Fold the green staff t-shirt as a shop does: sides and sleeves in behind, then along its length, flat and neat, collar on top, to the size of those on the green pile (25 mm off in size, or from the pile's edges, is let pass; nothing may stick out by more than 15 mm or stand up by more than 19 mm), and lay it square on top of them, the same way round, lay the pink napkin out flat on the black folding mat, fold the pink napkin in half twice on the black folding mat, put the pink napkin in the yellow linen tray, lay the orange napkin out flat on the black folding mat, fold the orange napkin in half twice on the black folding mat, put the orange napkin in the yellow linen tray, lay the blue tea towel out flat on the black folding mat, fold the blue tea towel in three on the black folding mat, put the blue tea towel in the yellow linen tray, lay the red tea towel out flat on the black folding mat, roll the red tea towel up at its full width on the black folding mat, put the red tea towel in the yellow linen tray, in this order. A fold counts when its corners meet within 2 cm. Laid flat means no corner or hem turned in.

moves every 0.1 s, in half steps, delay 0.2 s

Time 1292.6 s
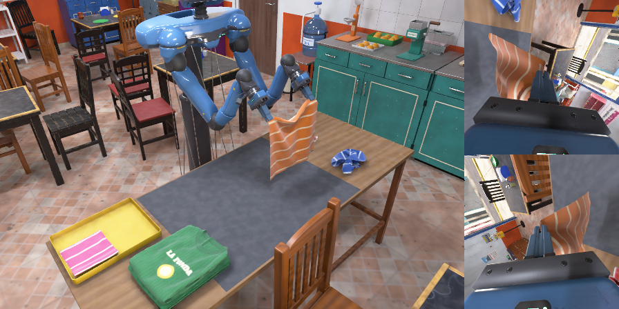C534 R537687601548568445455573551002e472715654 L594688650548568445545427449002e540718712

hold
hold
hold
R500510482504500502500 L502510486504500502500
R499522462506502506500 L507520468506500506500
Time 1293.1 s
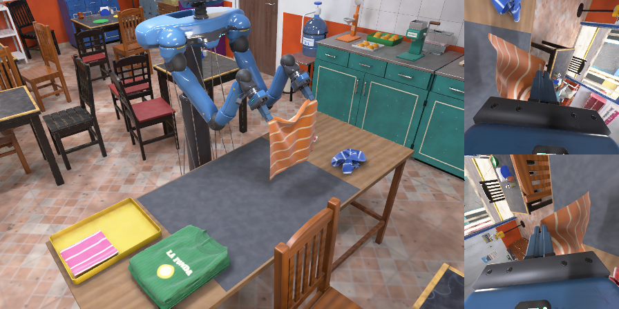C534 R537687601548568445455573552002e472715654 L594688650548568445545427449002e540718712

R497532440508502506500 L511530448508502508500
R497538428508500506500 L513536438508502506500
R495532436508500506500 L509532444508500506500
R493522454506502506500 L505522460506500506500
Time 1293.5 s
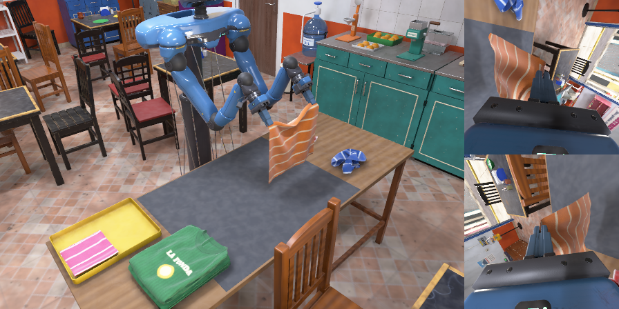C534 R537692594545572448453569555002e471714650 L595692644545572448547431446002e540716709

R494510478 L500512482504500504500
R498502496502500500500 L500502498
R500498504
hold
